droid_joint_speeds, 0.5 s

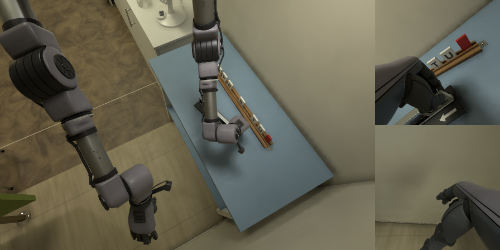R joints 55 -22 4 136 30 -134, 618 76 210, 0 0 -100, 100 0 0, 96, tips 15 -12 123, 26 105 124, 5 106 125, -16 106 122, -40 102 103. L joints 2 7 55 -20 -87 132, 257 433 66, -11 -3 -99, 64 -77 -5, 2, tips 15 -37 124, 21 -54 125, 5 -53 124, -12 -43 55, -28 -40 51. Torso joints 803. Base. Camera 571 204 939, -38 -1 -93, 1 100 -1

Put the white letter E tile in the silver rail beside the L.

[0.00, 0.00, 0.00, 0.00, 0.00, 0.00, 0.00, 0.000, 0.000, 0.000, 0.000, 0.000, 0.000, 0.000, 0.000, 0.000, 0.000, 0.000, 0.000, 0.000, 0.000, 0.000, -0.06, -0.03, 0.06, -0.02, -0.01, 0.02, 1.00, 0.000, 0.000, 0.000, 0.000, 0.000, 0.000, 0.000, 0.000, 0.000, 0.000, 0.000, 0.000, 0.000, 0.000, 0.000, 0.000, 0.000, 0.000, 0.000]
